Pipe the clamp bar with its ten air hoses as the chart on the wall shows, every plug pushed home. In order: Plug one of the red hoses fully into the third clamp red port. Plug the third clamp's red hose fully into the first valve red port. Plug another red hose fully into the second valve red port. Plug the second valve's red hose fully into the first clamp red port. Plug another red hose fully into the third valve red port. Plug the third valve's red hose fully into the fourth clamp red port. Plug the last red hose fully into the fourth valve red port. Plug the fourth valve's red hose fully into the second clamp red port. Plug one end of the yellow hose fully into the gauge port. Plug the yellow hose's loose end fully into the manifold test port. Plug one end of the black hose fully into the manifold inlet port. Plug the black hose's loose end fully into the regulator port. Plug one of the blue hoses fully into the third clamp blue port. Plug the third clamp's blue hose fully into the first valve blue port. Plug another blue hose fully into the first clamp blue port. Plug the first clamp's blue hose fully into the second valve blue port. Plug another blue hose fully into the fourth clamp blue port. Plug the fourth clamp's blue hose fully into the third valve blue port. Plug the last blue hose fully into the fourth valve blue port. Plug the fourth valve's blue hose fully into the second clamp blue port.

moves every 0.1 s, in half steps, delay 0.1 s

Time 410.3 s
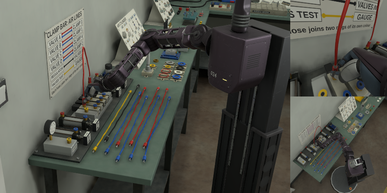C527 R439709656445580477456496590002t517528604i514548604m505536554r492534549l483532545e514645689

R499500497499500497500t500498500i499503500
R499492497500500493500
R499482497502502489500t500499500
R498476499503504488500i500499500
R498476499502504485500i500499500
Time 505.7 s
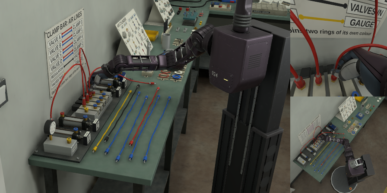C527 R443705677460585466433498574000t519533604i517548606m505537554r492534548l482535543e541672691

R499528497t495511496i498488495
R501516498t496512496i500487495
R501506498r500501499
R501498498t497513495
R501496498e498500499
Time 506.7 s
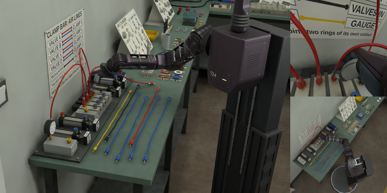C527 R443704677463587467433500574000t514532605i513547605m505538553r491536547l482535543e541672691

Rt499505499i501496499m500500502r500499501l500500501
Rr500500501
Rt498502499i500498499m500499503r500500502l501499503
R501500498t498497499i499503499m500498504r500500503l500499503
Rt498494500i499506500m500499506r500498506l501498505
Rt498494500i499506500m500501504r500499503l500499504
Rt499494500m500501504r500500503l501499503
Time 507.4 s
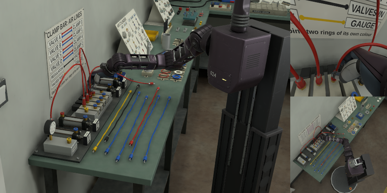C527 R443704677463587467433500574006t513526605i513553605m505536560r491534553l482533548e541672691

Rt500497500m500500502r500500502
Rt500499500m500500502
Rt500501500
Rr500499501
hold
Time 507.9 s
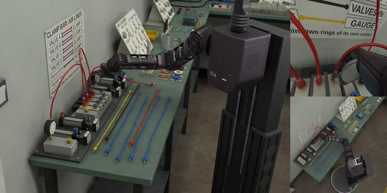C527 R443704677463587467433500574009t513524605i513555605m505537562r491534555l482532550e541672691

hold
hold
R501500498
hold
R502500497
hold
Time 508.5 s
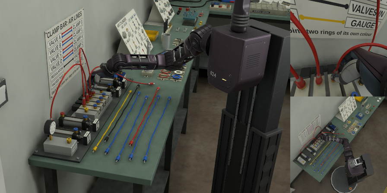C527 R443704677463587467433500574009t513524605i513555605m505537562r491534555l482532550e541672691

hold
hold
hold
R500494500t500505500i500496500
R500490500
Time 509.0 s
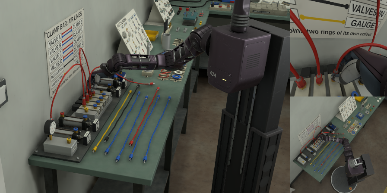C527 R443704677463587467433500574008t513525605i513554605m505537562r491534555l482532550e541672691

Rt500505500i500495500
Rt500504500i501495500
Rt501510497i502491497m500500499r500500499
Rt503522490i504480490m500500497r500500498l500501498
R501502498t502521492i503482492r500500497l501500498
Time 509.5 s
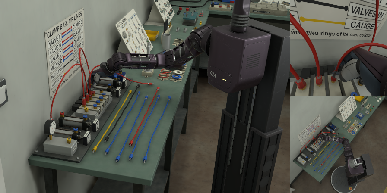C527 R443704677463587467433500574000t513531604i514547605m505537561r491534555l482533549e541671692

R501506498t502522491i503480491m500500497l501500498
R503510499t503527487i505475487m500500497r500500498l501500498
R503516499r500500498l500500498
R501520498t502525488i503477488m500500497r500500498l500500498
R501526498t502522490i504479490r500500498l500500498
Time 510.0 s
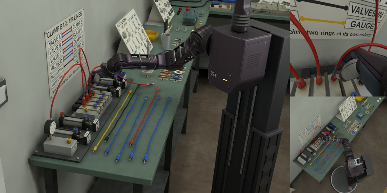C527 R443704677462586467433499574000t514532604i514547605m505537557r492533551l482533546e541672691

R502530501t502520491i503481491m500500498r500500498
R503534499t501519492i503483492m500500498r500500498l500501498
R503538499t500518493i503484493m500500498r500501498
R503540499t499517493m500500498
R503540499t499518492i503483493m500501498r500501499l500501499
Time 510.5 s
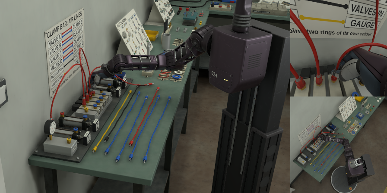C527 R443705677460585466433498574000t517532604i514547604m506537554r492534548l482534544e541672691

Rt498519492i503482492r500501499
Rt497521491i503480491
R501536498t497523489i502478489r500501499l500501500
hold
Rr500501499
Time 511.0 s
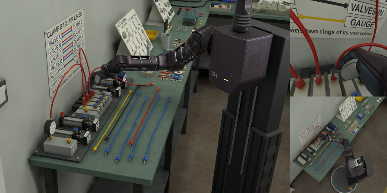C527 R443705677460585467433498574000t519532604i514546604m506538552r492535547l482535543e541672691

hold
hold
R504520498t497521491i503481491m500500501r500500501
R504504498t495510496i501491496m500500502r500499503l500500502
R501502498t494497500i499503500m500497506r500498507l501497504
Rt495492500i499508501m500499508r500499505l501497505
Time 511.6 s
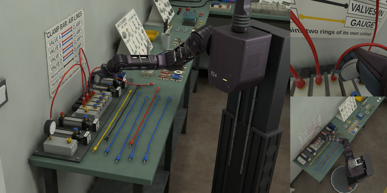C527 R443705677462586467433499574000t517531604i514547604m506537555r492535550l482534545e541672692

R504502498t495492500i499509501l500498505
R502500497t495493500i499508501m500501504r500500502l500500503
R500496496i499502500r500499502
R500494496t499500500r500500502
Rt501501500m500500501
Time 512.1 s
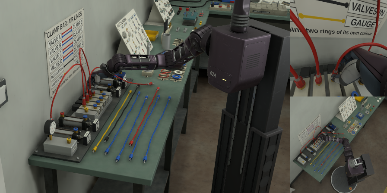C527 R443705677463587467433500574011t511522604i512555605m506537562r492534555l482533550e541671692

Rt501502500i500499500r500500501
R501498498
hold
hold
hold
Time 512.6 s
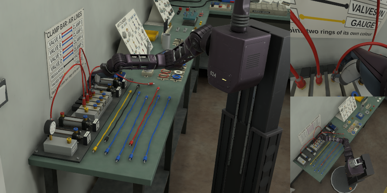C527 R443705677463587467433500574009t512524604i513555605m506537562r492534556l482533550e541671692

hold
hold
R501498498
R501494498t500504500i500496500
R501488498
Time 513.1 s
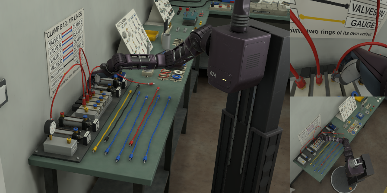C527 R443704676463587467433500574008t512525604i513554605m506537562r492534556l482533550e541671692

Ri500496500
Rt500504500i500495500
R503500499
Rt501503499i501496499
R501504498t502515494i503485493m500500498r500500498l500500499
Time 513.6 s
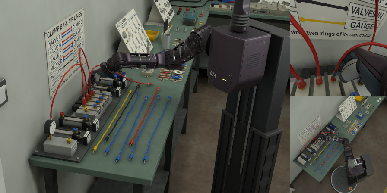C527 R443703677463587467433500574000t513530604i513548605m506537562r492534556l482533550e541671692

R501508498t503526488i505475487m500500497l501500498
R501510498t504529486i506472484r500500497
R501516498t504533482i506469480m500500497l501500498e502512492
R501520498t504532482m500500497r500500498l500500498
R501526498t504529484i506471482r500500498l500500498
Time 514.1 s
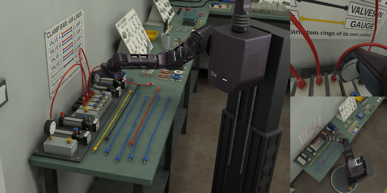C527 R443704677462586467433499574000t513532603i514547605m506537558r492534552l483533547e541672691

R501530498t503527486i505473484m500500497r500500498l500500498
R501534498t503524488i505475486r500500498
R501538498t502523490i504476488m500500498r500500498l500501498
R501542498t502521491i504478489m500500498r499500498
R500536500m500500498
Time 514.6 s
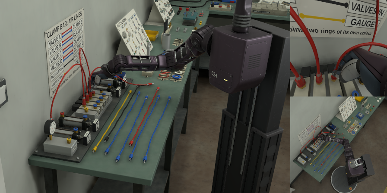C527 R443706676461586466433498574000t514532603i514547605m506537555r492534549l482534544e541673691

R500536500t502520491i504479490r500501499l500501499
R500536500t502521491m500501499r500501499
Rt502523490i504477489
Rt502525489i505475487r500501499l500501499
Rt502525488
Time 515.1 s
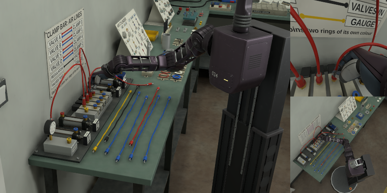C527 R443706676460586466433498574000t514532603i514547605m506538553r492535548l482535543e541673691

Rr500501499
hold
hold
hold
Rt502524489i504476487r500501500
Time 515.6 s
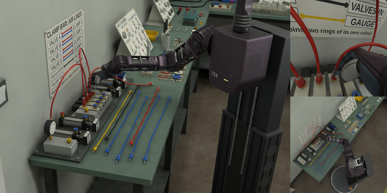C527 R443706676460586466433498574000t514532603i514547605m506538553r492535547l482535542e541673691

R500528500t502522490i504478488
R498516499t501521491i503478489
R498508499i503479490
R500502500t501520491i503480490
R501500498t501520492
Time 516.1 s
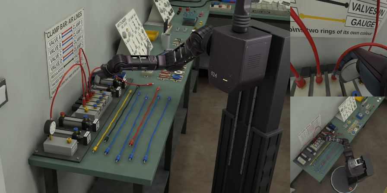C527 R443705677462586467433499574000t514531604i515546605m506538553r492536547l482535542e541672691

R499502497i503480491
R499498497
R501492498t501519492i503481491
R501490498t502520492i504480491
hold
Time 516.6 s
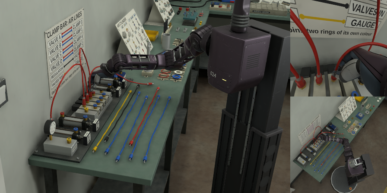C527 R443705676463587467433500574000t513531604i514546605m506538553r492536547l482535542e541672692

hold
hold
hold
hold
Rt501518493i503482492l500500501
R504492500t500508497i501492496m500500502r500499503l501499503
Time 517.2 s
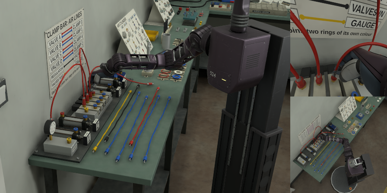C527 R443704676463587467433500574000t513531604i514546605m506538553r492536547l482535542e541671692

R510486506t500497499i500504499m500499505r500498507l501498506
R519480511t500492500i498509500m499498507r500498505l500499503
R534484506t501492501i499510501m499499504l500499504
R549492496500500500500t500494501r500500502l500499502
R572506480494496506500i500502500m500500502l500499502e573526502
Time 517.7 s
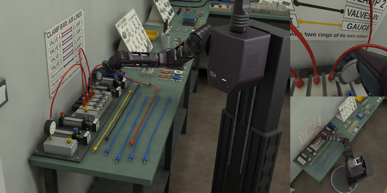C527 R447701678462586467433500574009t513524604i513555605m505536559r492534553l482533548e546671694

R594516467488492512500m500500503l500500501e606536493
R607524457480488518500m500500502r500500501l500500501e630540482
R606524451473486526500m500500502e637532472
R599514452467488529500t500501500m500500501e635524464
R592502455463492531500r500500501e628522448
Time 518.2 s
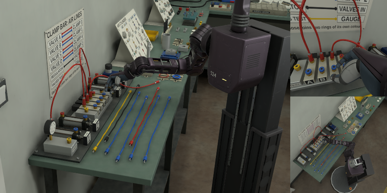C527 R471705668454574451427500569011t513523605i513556605m505536562r492534555l482533550e577679689

R585488460460496532500e620516439
R580476464457500533500e610496449
R572464473456502532500e591472473
R565458481453504532500e579456493
R557454490451508531500e563448507
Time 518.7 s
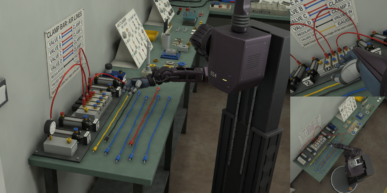C527 R490698660438537430426503567010t513524605i513556605m505536562r492534556l482533550e603677678

R551452496449510530500e547446519
R545450503448510529500
R541452510448512529500
R535456516447512531500
R531458523445512530500
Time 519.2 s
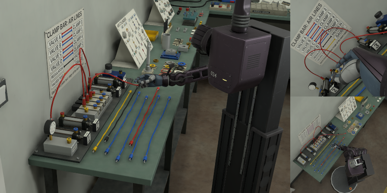C527 R502684661428488432431514571010t513524605i513556605m505536562r492534556l482533550e612665683

R525464529445512530500
R523468535443512529500
R520474540443512529500
R517480542445510530500
R514486548445510530500
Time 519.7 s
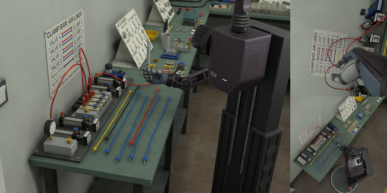C527 R509674671431442457432531567010t513524605i513556605m505536562r492534556l482533550e612665682

R513490549445510530500
R512496554445510530500
R511502556444510532500
R507506558446510533500
R506510557447508534500
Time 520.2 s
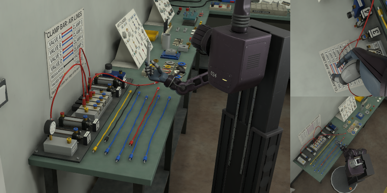C527 R513672687450414498427541555010t513524605i513556605m505536562r492534556l482533550e609672679

R505516559446508536500
R506520560446508536500
R505522559448510537500
R505526559448510537500
R502528555450510538500
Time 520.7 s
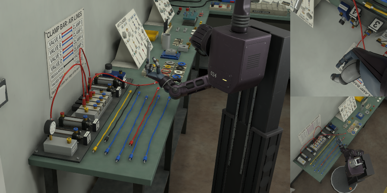C527 R515676704480411542417538541010t513524605i513556605m505536562r492534556l482533550e603681674

R501532557450510540500
R500534556453510540500
R500534556452512541500
R499536553452512541500
R498538550454512542500
